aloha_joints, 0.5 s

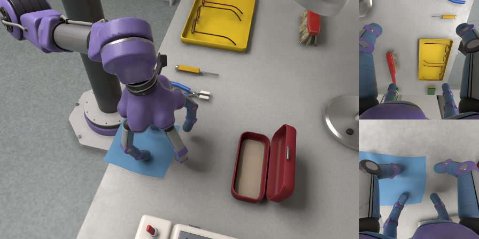R joints 40 20 71 67 -127 63, 717 -421 26, 19 7 -98, 91 -40 14, 93, tips 0 -57 178, 57 0 179, 0 56 178, -55 1 178. L joints 91 -23 19 125 143 -147, 736 -40 298, 0 0 -100, -42 -91 0, 195, tips 0 110 179, 110 0 179, 0 -110 179, -110 0 179. Camera 952 -718 622, -33 49 -81, 84 55 0
[1.594, -0.402, 0.331, 2.177, 2.488, -2.573, 1.00, 0.000, 0.110, 0.179, 0.110, 0.000, 0.179, 0.000, -0.110, 0.179, -0.110, 0.000, 0.179, 0.698, 0.349, 1.237, 1.170, -2.216, 1.099, 0.47, 0.000, -0.057, 0.178, 0.057, 0.000, 0.179, 0.000, 0.056, 0.178, -0.055, 0.001, 0.178]

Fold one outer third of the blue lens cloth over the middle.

[1.595, -0.402, 0.329, 2.178, 2.487, -2.572, 1.00, 0.000, 0.110, 0.179, 0.110, 0.000, 0.179, 0.000, -0.110, 0.179, -0.110, 0.000, 0.179, 0.615, 0.417, 1.391, 1.305, -2.284, 1.196, 0.51, 0.000, -0.060, 0.179, 0.060, 0.000, 0.179, 0.000, 0.059, 0.179, -0.060, 0.000, 0.179]
